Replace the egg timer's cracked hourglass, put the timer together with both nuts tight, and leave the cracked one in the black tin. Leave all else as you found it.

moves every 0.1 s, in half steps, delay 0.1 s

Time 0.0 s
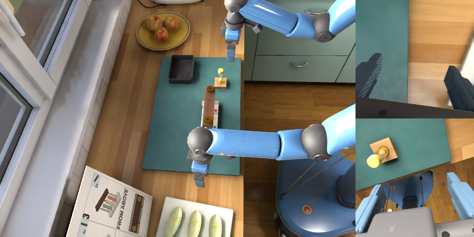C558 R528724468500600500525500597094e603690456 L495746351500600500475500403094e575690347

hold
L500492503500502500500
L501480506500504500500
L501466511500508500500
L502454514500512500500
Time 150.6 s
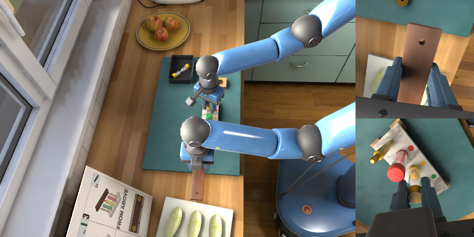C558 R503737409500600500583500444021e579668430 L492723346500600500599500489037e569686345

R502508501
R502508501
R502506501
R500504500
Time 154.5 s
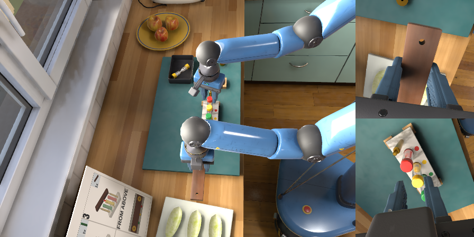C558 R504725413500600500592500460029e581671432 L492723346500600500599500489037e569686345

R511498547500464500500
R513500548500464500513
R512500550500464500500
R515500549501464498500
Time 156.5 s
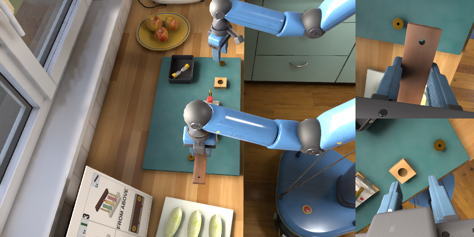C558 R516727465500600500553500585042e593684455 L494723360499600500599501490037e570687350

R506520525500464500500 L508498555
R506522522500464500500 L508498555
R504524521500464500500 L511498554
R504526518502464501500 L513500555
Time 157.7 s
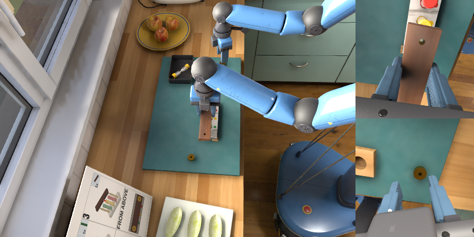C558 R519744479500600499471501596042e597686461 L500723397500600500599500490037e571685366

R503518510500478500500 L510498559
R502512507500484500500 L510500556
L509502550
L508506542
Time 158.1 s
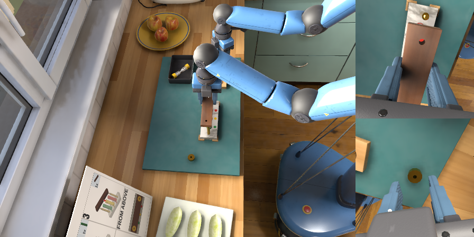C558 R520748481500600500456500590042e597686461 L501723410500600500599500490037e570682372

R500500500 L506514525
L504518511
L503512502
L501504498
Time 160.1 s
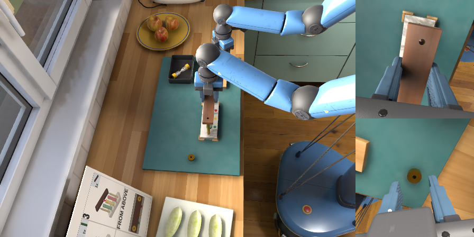C558 R519748481500600500457500590042e597686462 L503728414500600500599500490037e571682374

L500504500
L500502500
L500502500
hold
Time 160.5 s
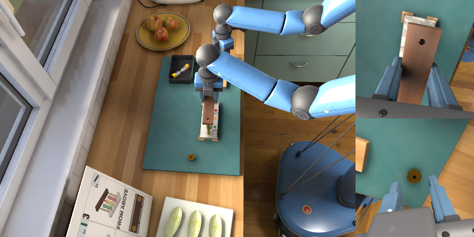C558 R519748481500600500457500590042e597686462 L503729414500600500599500489037e571682374

hold
hold
L500500500
L501504498
L503506500
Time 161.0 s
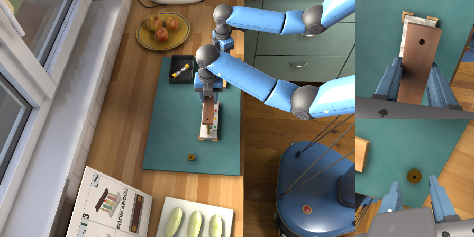C558 R520748481500600500457500590042e597686462 L503730414500600500599500489037e571682374

L503508500
L502508501
L500508500
L500508500
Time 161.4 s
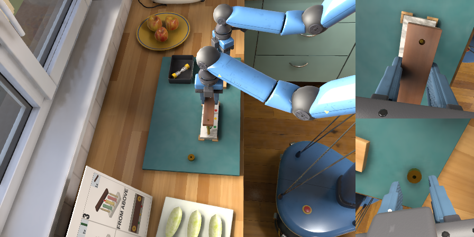C558 R520748481500600500457500590042e597686462 L503732415500600500599500489037e572682374

L500508500
L500506500
hold
L501502498
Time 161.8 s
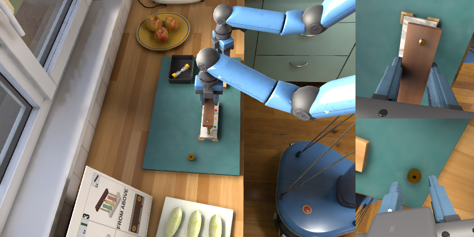C558 R520748481500600500457500590042e597686462 L503733415500600500599500489037e572682374

hold
hold
L500500500
hold
hold
L502500501500500500515
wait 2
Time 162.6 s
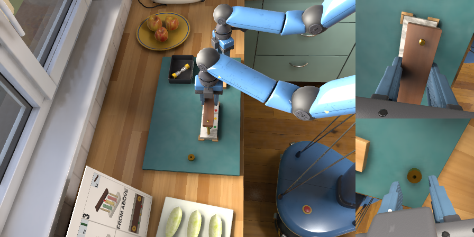C558 R520748481500600500457500590042e597686462 L503733415500600500599500490037e572682374

hold
L501498498
hold
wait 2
L500488500
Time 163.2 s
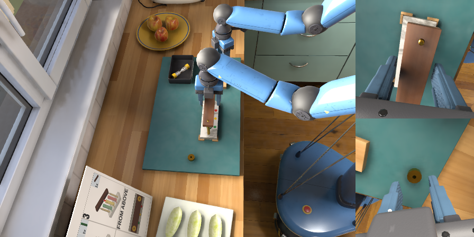C558 R520748481500600500457500590042e597686462 L503733415500600500599500489052e572682374

L500476500
L500464497500498500500
L497456490500496500500
L491462473500486500500
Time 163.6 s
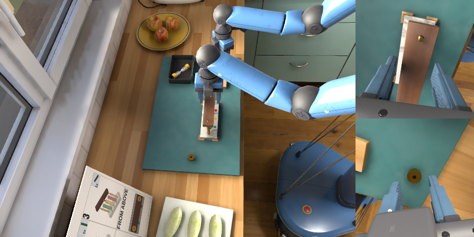C558 R519748481500600500457500590042e597686462 L503729414500600500600500490052e571682374

L483476454500474500500
L477492444500468500500
L476498440500466500500
L477500442500464500500
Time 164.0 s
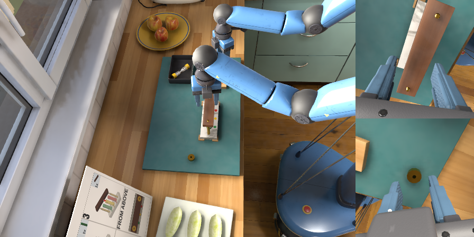C558 R520748481500600500457500590042e597686462 L500723406499600500600501507052e570682370

L476500443500464500488
L474500442500466500500
R500498500500498500497 L473500441500466500500
R500502500500494500500 L474502439500466500500
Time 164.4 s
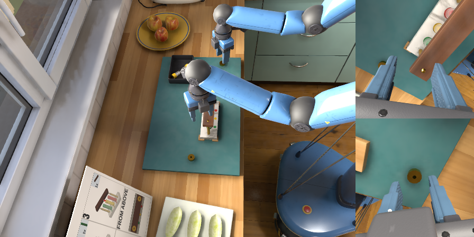C558 R519748481500600500457500590042e597686462 L494723392500600500594500534052e568682365

R498506499500490500500 L474502439500466500500
R498510499500482500500 L476502440500464500500
R498514499500476500500 L477504442500464500500
R501518498500472500500 L478516447499468502500
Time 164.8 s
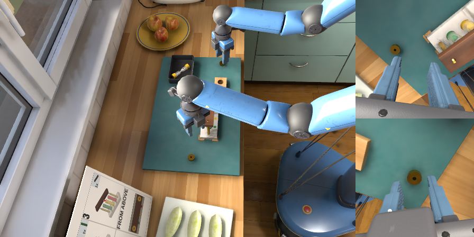C558 R519749481500600500449500586039e597686462 L489724379500600500582500558040e565681359

R501520498500472500500 L478530457499472502500
R502520501500476500503 L485544473500478500500
R500520500500480500500 L491554488500484500500
R500520500500486500500 L495560496500488500500
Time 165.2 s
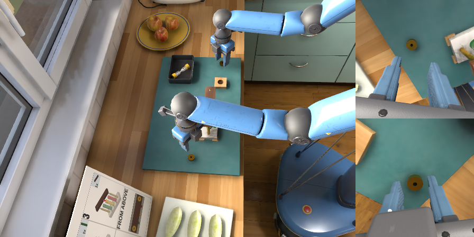C558 R519753481501600500433500574039e596686462 L484730369500600500567500574040e563681355

R500516500500492500497 L497560495499490502500
R502512501500494500500 L498562496499492502500
R502508501 L501562498
R500504500 L501556498500498500500
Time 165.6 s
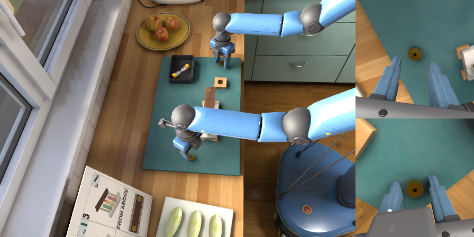C558 R519757481501600500427501569042e595685462 L483742368500600500561500579040e562680355

L501548498
L500536500
L502526501
hold
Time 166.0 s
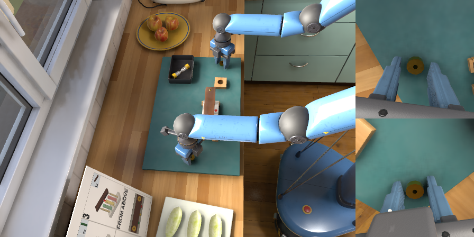C558 R519758481501600500427501568037e595685462 L483755368500600500560500580040e560678355

L503502500
hold
hold
L497500500
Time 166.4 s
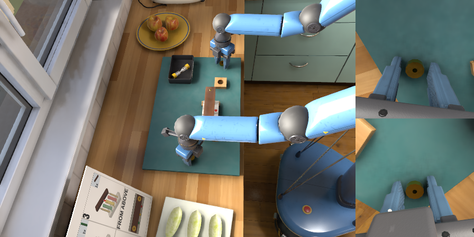C558 R519758481501600500427501568037e595685462 L484757368500600500560500580040e560678355

hold
hold
hold
R500498500500500500463 L500500500500500500460
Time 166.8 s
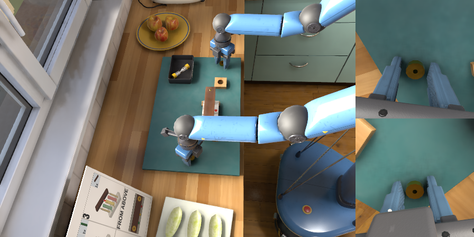C558 R519758481501600500427501568037e595685462 L483757368500600500560500580040e559678355

hold
hold
hold
hold
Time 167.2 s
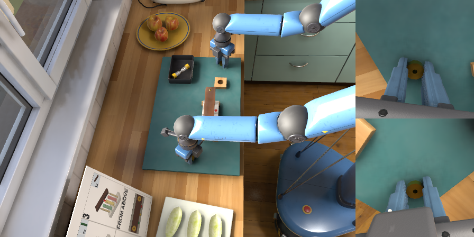C558 R519758481501600500427501568026e595685462 L483757368500600500560500580024e559677355

hold
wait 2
R503488500500496500500 L500492500
R503474500500492500500 L500482500
R501460498500488500500 L502474501
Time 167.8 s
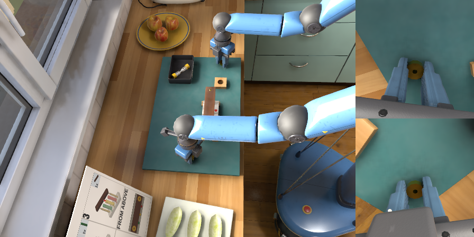C558 R519756481501600500425501566025e596685462 L483756368500600500560500580023e559678355

R499450494500482500500 L503468500
R499444489500474500500 L501460498
R496442482500468500500 L500456500
R494446478500464500500 L501456498
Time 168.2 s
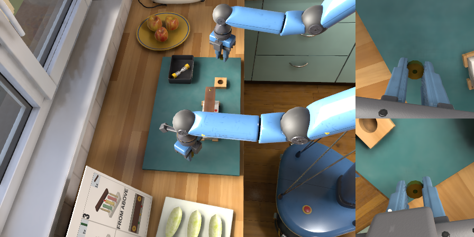C558 R519745479500600500415500553025e597686461 L483748368500600500560500580023e561679355

R494448478500464500500 L504456498
R494450478500464500500 L507458498
R494454478500464500500 L507458498
R493460477500464500500 L507456498
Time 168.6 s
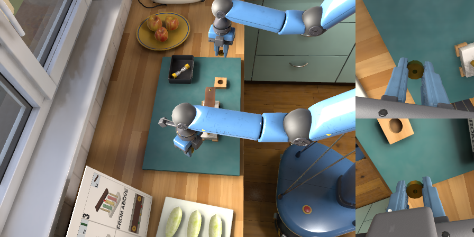C558 R518734474500600500404500528025e596686459 L484739368500600500560500580023e563681354

R491464475498464499500 L507458498
R492470471498464499500 L504462498
R490478467500464500500 L503466500
R489488466500466500500 L503474500
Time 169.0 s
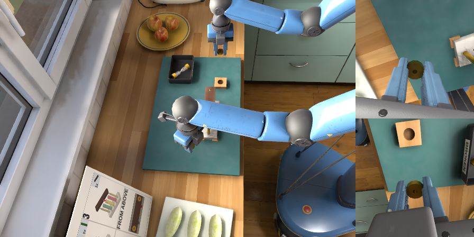C558 R516727469500600500400500504025e593684457 L485731368500600500560500580023e564682354

R490492464500466500500 L502480497
R491496463500464500500
R491496465500464500500 L500496500
R491496463500464500500
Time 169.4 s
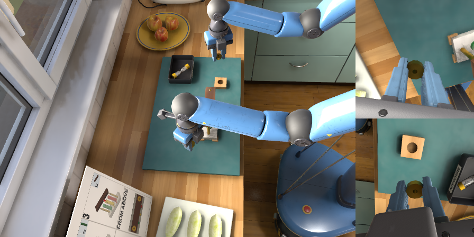C558 R514725460501600500404501473025e592683454 L485727367500600500560500580023e563681354

R491496463499466502500
R492498461499466502500
R491498463500464500500
R490498461500464500500
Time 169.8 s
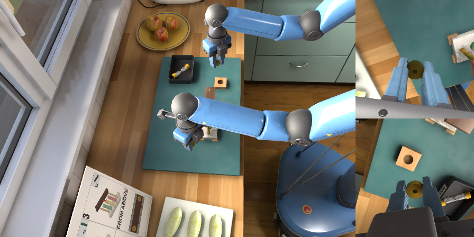C558 R512725452500600500414500448025e590682450 L485727368500600500560500580023e563681354

R490498461500464500500
R490498461500464500500
R490496464500464500500
R490496464500464500500
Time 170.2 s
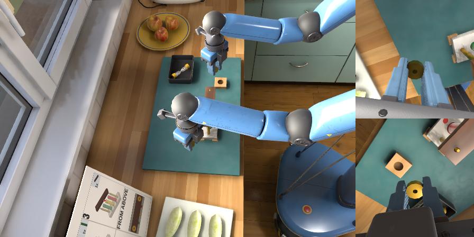C558 R509724443500600500432500426025e588680447 L485727368500600500560500580023e563681354

R490496464499466502500
R490496461499466502500
R490498461500464500500
R490498464500464500500
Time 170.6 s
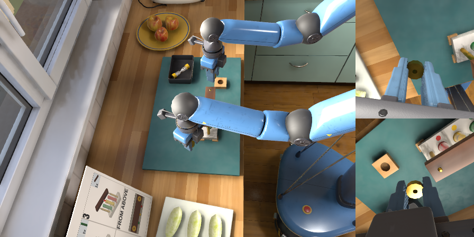C558 R507724435500600500455500411025e586678443 L485727368500600500560500580023e563681354

R491500465500466500500
R492504468500468500500
R493506474499470502500
R494508482499478502500
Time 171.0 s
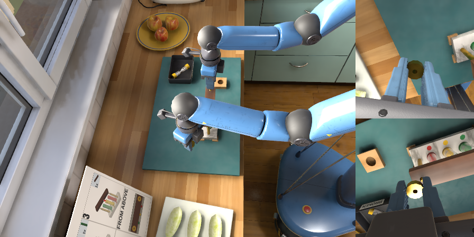C558 R505725428500600500479500402025e584675439 L485727367500600500560500580023e563681354

R496508489500484500500
R499506494
R501502498500498500500
hold
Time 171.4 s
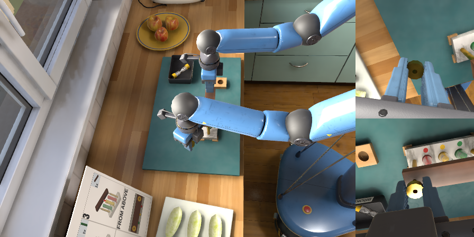C558 R504726426500600500489500401025e583674438 L485727368500600500560500580023e563681354

hold
R502500501
R502504501
R503506500
R503506500
R500504500
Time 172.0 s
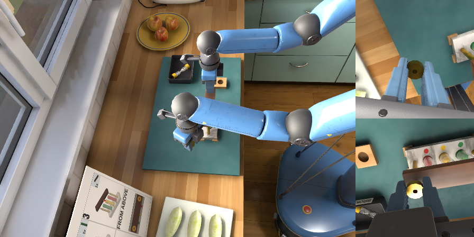C558 R504727426500600500489500401025e583675438 L485727368500600500560500580023e563681354

R500504500
hold
hold
R502498501
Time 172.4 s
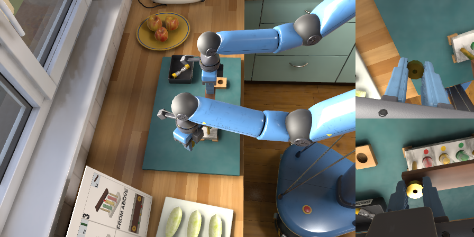C558 R504728426500600500489500401025e583675438 L485727367500600500560500580023e563681354

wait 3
R502500501
R503502500
R503504500
hold
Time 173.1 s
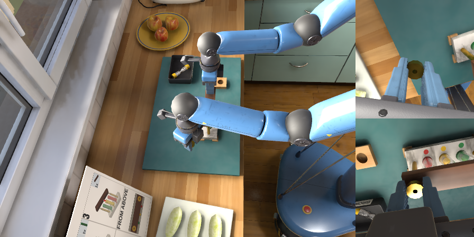C558 R504729426500600500489500401025e583675438 L485727367500600500560500580023e563681354

R502504501
hold
hold
R502504501500512500500
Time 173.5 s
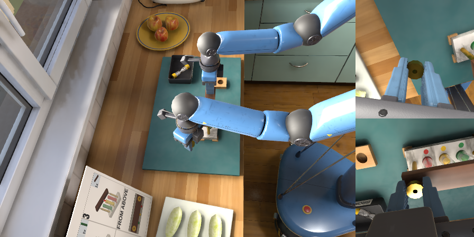C558 R504729426500600500489500401025e583675438 L485727367500600500560500580023e563681354

R502504501500526500500
R502502501500538500500
R502502501500550500500
R502502501500564500500
